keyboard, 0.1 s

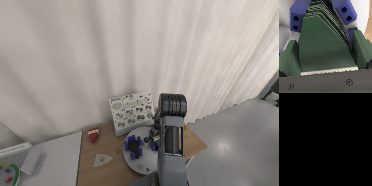R 143 714 472, 0 100 0, 92 0 39, 80. Base. Camera 1643, 0 54 84, 100 0 0

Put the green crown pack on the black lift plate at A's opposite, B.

> f2 x10
